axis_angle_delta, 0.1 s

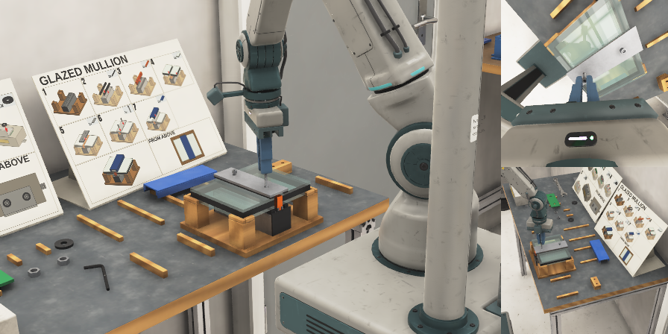R 463 -44 989, -1 -1 -100, 88 -48 0, 8. Base. Camera -608 947 1558, 70 -62 -36, -67 -74 -3

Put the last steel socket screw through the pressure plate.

position: 0.0 0.0 -1.5; gripper: 0.0
base: 0.0 0.0 0.0
